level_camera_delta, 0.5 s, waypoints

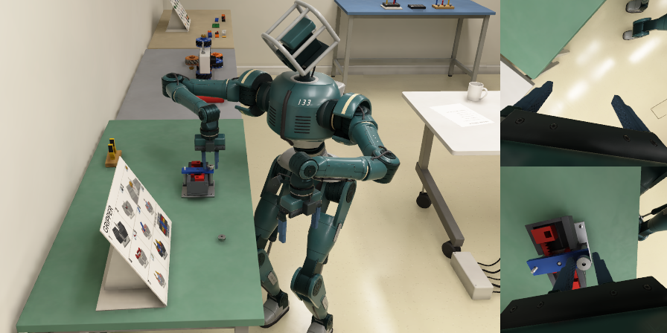R -137 942 1800, 0 100 0, 100 0 8, 33. L 148 872 1274, 0 100 0, 80 0 60, 110. Base. Camera 1046, 1 46 89, 100 -1 0

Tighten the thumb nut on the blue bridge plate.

R500500500500512500477 L500500500 B500500500
